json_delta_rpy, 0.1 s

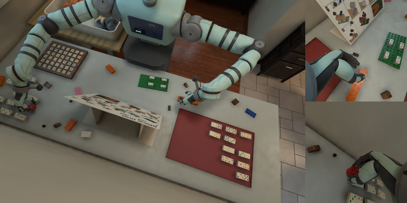R 686 -443 828, 0 0 -100, 97 -24 0, 25, tips 13 19 104, 18 57 105, 3 57 105. L 368 307 842, -60 -20 -77, -77 40 50, 28, tips 13 -19 104, 18 -59 105, 4 -60 105. Base. Camera 777 199 1597, -39 -6 -92, -30 95 6

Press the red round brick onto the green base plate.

{"right": {"position": {"x": -10.1, "y": 7.2, "z": 1.1}, "rotation": {"roll": -0.1, "pitch": -0.1, "yaw": 3.3}, "grip": 0.13}}
